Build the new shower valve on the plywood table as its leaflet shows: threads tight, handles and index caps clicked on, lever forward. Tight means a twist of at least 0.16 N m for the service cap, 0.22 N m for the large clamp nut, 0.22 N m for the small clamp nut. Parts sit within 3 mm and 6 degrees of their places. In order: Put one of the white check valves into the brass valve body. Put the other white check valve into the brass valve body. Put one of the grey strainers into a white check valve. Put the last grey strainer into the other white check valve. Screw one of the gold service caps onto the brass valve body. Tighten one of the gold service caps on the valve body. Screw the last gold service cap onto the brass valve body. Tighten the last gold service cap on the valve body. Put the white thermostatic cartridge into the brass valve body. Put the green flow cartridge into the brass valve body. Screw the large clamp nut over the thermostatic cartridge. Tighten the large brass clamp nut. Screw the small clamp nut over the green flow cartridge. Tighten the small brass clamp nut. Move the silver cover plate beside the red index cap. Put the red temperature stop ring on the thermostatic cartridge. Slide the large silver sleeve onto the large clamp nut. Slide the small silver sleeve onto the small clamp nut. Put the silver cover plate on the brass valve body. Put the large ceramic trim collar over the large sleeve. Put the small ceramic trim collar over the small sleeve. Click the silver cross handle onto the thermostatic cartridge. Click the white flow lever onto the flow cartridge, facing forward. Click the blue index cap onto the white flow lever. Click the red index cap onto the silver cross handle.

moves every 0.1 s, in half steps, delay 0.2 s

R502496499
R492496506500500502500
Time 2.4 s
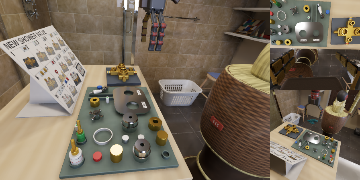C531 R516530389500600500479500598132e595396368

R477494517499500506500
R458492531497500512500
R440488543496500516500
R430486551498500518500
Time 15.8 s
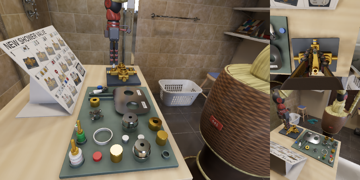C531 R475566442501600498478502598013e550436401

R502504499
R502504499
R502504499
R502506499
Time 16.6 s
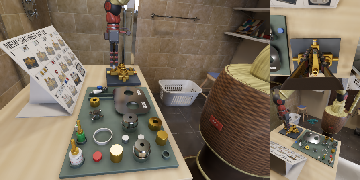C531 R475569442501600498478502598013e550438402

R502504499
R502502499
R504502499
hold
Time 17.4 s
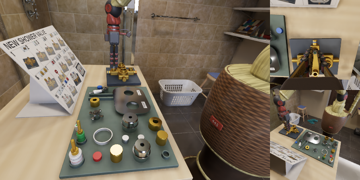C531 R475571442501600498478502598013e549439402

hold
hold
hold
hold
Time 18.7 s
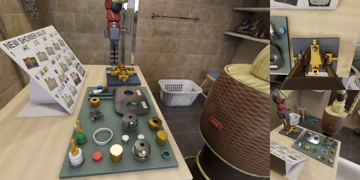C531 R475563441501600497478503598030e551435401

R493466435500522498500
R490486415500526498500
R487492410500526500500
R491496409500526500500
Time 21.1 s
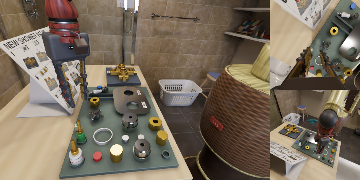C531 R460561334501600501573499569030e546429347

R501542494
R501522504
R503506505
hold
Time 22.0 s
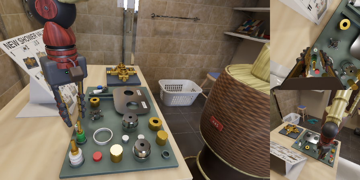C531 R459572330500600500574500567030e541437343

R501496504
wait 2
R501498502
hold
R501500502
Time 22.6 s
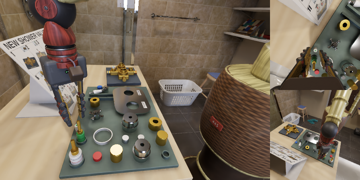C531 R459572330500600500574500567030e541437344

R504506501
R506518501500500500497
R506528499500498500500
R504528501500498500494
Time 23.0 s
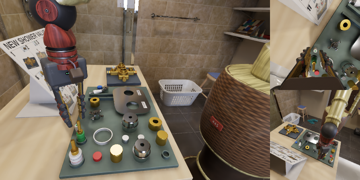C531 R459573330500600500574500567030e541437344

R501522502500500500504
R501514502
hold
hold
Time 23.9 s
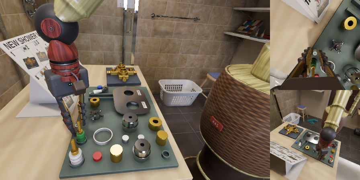C531 R460580330500600500574500567024e539441343

R502496500
hold
hold
hold
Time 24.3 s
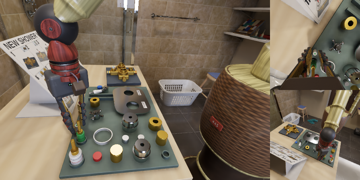C531 R460580330500600500574500567023e538442343

hold
hold
hold
hold
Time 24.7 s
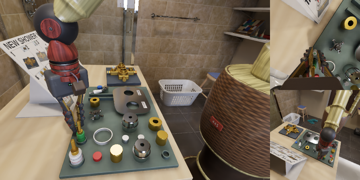C531 R460580330500600500574500567013e539441343

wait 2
R501478502
R501456502
R502428500
R505416503
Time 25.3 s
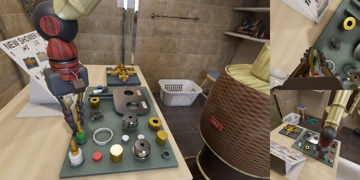C531 R459577330500600500574500567012e539441343

R508418516
R514436534
R519462556
R526482572
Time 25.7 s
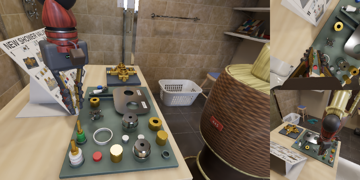C531 R461562332500600500574500567012e545431345

R531494584500500500500
R533492586
R532492588
R532494588500500500500
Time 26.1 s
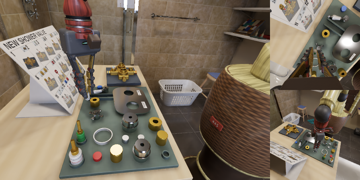C531 R466558348499600500574501567012e550425352

R533494586
R531494586
R530492588
R530492588
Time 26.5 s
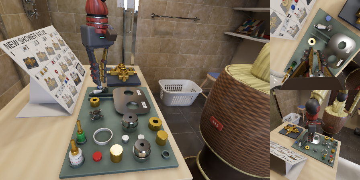C531 R473557367499600499574501567012e554421362

R531492586
R533494584500500500500
R535494585
R533492584
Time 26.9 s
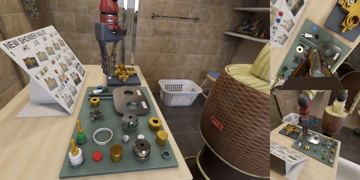C531 R480556388499600499574502567012e559418373

R533492584502500500500
R534494582
R534494582
R533494584
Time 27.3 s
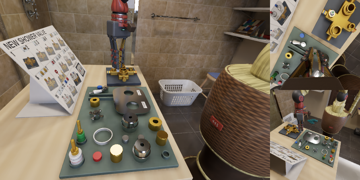C531 R487556407499600498574502567012e563417382

R531494586
R531494586500500500500
R532494582
R532500580
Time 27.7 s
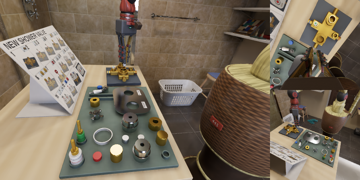C531 R492555423499600498574502567012e565417388

R530518573502500500500
R526536564
R519542548
R513532530
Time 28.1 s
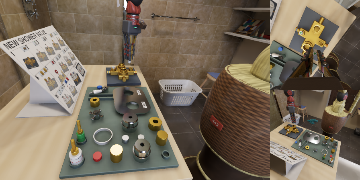C531 R499560442499600498574503567012e566421400

R509516513
hold
hold
R502496499
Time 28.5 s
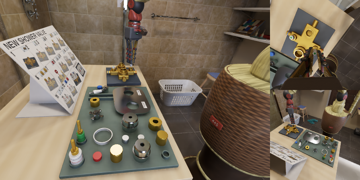C531 R501565446498600498574502567012e566424403

hold
hold
hold
hold
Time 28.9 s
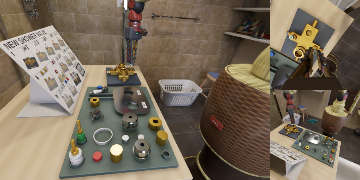C531 R501565446499600498574502567012e566424403

hold
hold
R503494495
hold
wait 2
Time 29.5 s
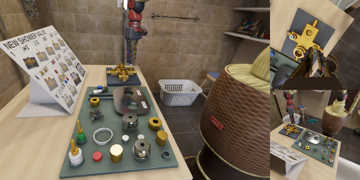C531 R501564446498600498574502567012e566424403

hold
R502500500
R502502500
R501506502
R500508502
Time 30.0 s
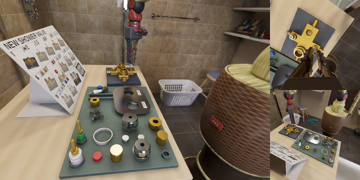C531 R501565446499600498574502567012e565424403

R501506502
R502502500
R502500500
R502498499
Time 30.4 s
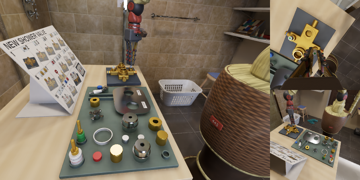C531 R500567447499600498574502567012e565426404

hold
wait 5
R502500499
R502502499
R502502499
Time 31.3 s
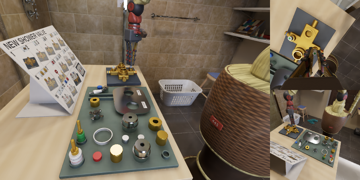C531 R500567447499600498574502567012e564426404

R502502500
R502502500
R502496499
hold
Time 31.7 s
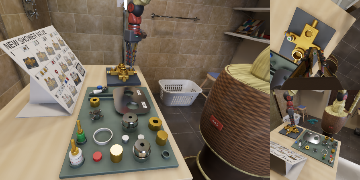C531 R500568447499600498574502567012e564427404

hold
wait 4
R502498499
R502502499
R502504499
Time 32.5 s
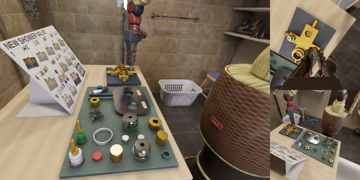C531 R500568447499600498574502567012e564427404

R500504498
R500500498
R502500499
R502502499
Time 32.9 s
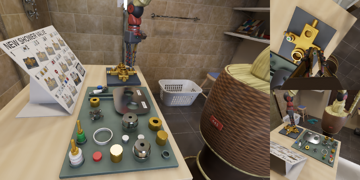C531 R500569447499600498574502567012e564427404

R502504499
R502502499
R502502499
R502502499
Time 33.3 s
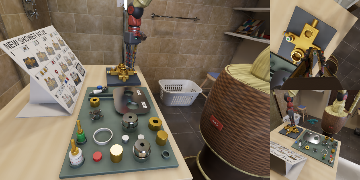C531 R500571447499600498574502567012e563428405

R502502499
hold
hold
R502498499500500502519
hold
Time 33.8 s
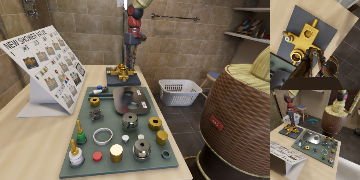C531 R500572447498600498574502567012e563428405

hold
hold
hold
hold
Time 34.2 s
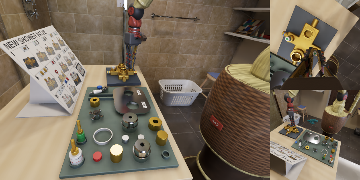C531 R500572447498600498574503567014e563428405

hold
hold
hold
hold
R502476499
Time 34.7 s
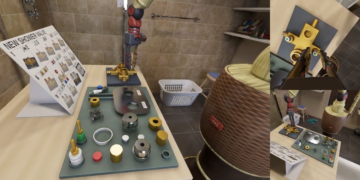C531 R500572447498600498574503567032e563428405

R502454499
R502434492
R504430483
R502446459500506498500
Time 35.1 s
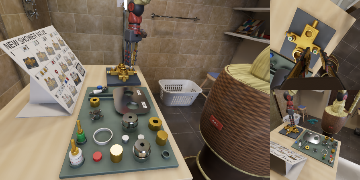C531 R500564446498600498574503567032e566424403

R499470434500512498500
R499490418500516498500
R499496411500516500500
R502500408500516500500
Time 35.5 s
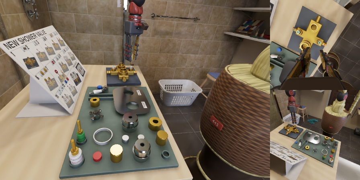C531 R500557434498600499579502562032e569417394

R504498408500516500500
R502496408498516500500
R502496408498514500500
R501498410498514500500
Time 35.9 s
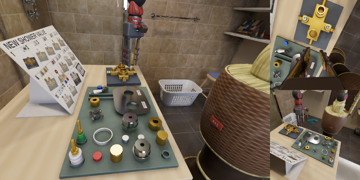C531 R500557414498600500586501552032e569414385

R502498408498516500500
R502496408498516500500
R502496408500516500500
R500498407500516500500
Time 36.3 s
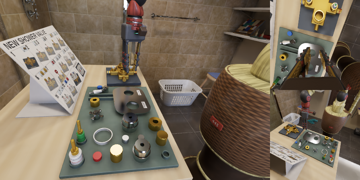C531 R500557397499600500590501543032e570412377

R500498407498516500500
R500500407498516500500
R502500408498514500500
R502498408498514500500
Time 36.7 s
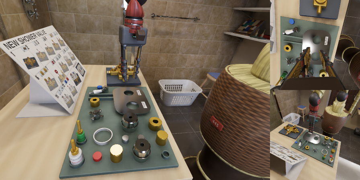C531 R499558375499600501595500530032e570411366

R503498410498516500500
R501498410498516500500
R501496410498516500500
R499496409498516500500
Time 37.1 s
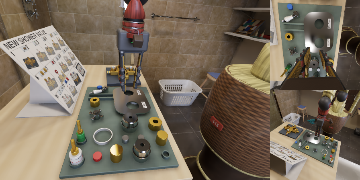C531 R499558357500600501598500520032e570410359

R501498412498514500500
R502504414498514500500
R502512416498514500500
R501530426
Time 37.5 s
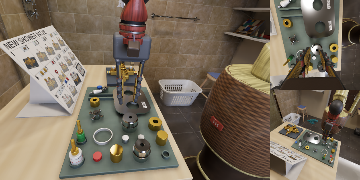C531 R499558335500600501600499507032e569412347

R502548441
R504552468
R502542490
R501522502
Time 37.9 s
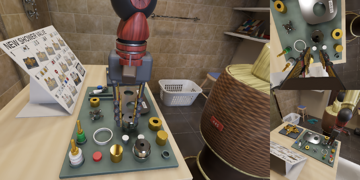C531 R499566322501600501600499504032e565416341

R501506504500500502500
hold
hold
hold
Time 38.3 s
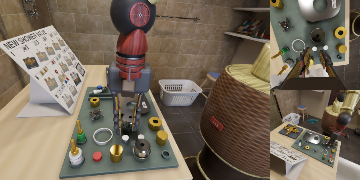C531 R499571322500600501600500504032e562419339

hold
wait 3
R502496507
hold
hold
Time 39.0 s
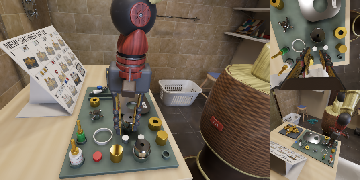C531 R499571322500600501600500504032e562419339

R501498502
hold
hold
R501502502
R501510502498500500503
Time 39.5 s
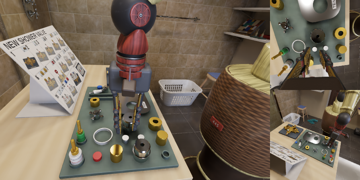C531 R499571323500600501600500504032e562419340

R500522502
R498530501
R500534500500500502500
R500532500500500502503
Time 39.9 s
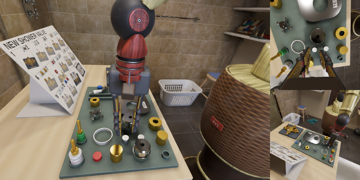C531 R499574323501600500600499504032e560421339

R502524500498500501495
R503518503
R503510503
R501502502500500500505
